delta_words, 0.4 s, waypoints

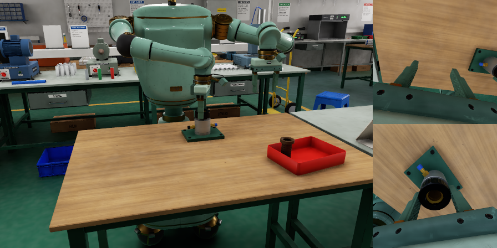R 58 347 1130, -1 100 0, -21 0 -98, 59. L 307 259 1164, 0 100 0, -99 0 -15, 70. Base. Camera 1243, 0 33 95, 100 1 0

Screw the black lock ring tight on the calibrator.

R down 1 open 13 L right 0 B500500500
